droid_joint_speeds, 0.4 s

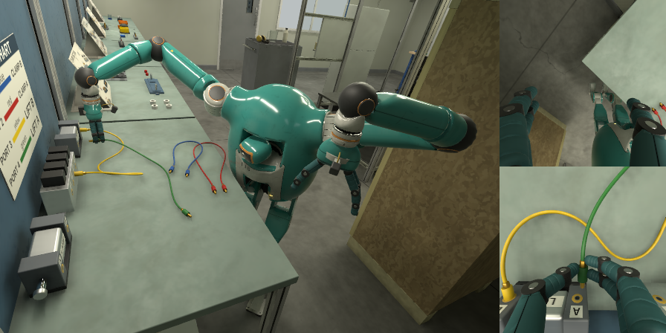R joints 69 123 -74 95 116 -71 -65, 316 -615 75, 0 1 -100, 59 81 1, 8, tips 0 -13 145, 12 11 146, -12 12 146. L joints 127 88 -80 113 -61 101 -35, 398 269 244, 0 0 -100, 0 -100 0, 126, tips 0 75 145, 12 -74 147, -12 -74 147. Torso joints 443. Base. Camera 963 285 629, -79 -31 -53, -43 90 12

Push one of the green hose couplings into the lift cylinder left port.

[-0.03, -0.20, -0.02, -0.32, -0.01, -0.02, -0.10, 1.00, 0.000, 0.000, 0.000, 0.000, 0.000, 0.000, 0.000, 0.000, 0.000, 0.00, 0.00, 0.00, 0.00, 0.00, 0.00, 0.00, 0.00, 0.000, 0.000, 0.000, 0.000, 0.000, 0.000, 0.000, 0.000, 0.000, 0.000, 0.000, 0.000, 0.000]
